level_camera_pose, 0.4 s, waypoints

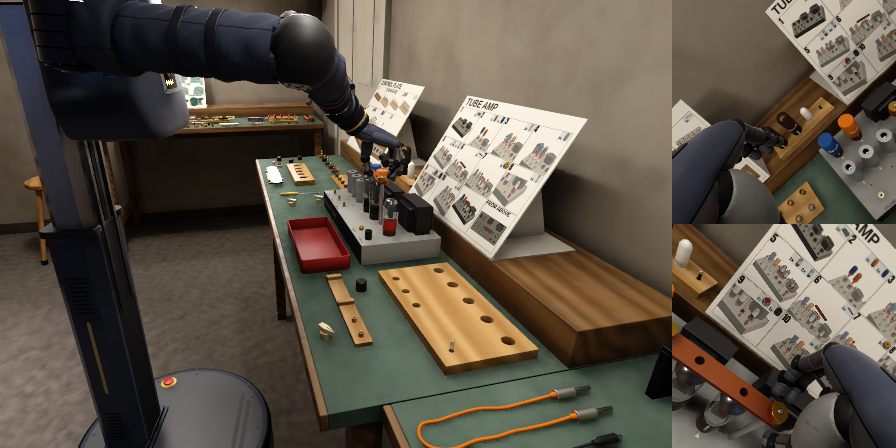R 108 274 955, 10 100 2, 95 -10 28, 32, tips 14 22 125, 24 69 125, 6 70 125, -10 40 66, -21 39 60. L -17 137 1246, 0 100 0, -100 0 -6, 96, tips 15 12 123, 21 -106 124, 4 -106 125, -13 -107 122, -28 -104 102. Base. Camera 450, 0 38 92, 100 0 0
R527569489510600502595490528032t500500500i500500500m500500500r500500500l500500500 L496534561500600500400500494096t500500500i500500500m500500500r500500500l500500500 B500500500

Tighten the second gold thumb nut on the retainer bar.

R527568489506600508560490579031t501501500 L496534562500600500400500494096
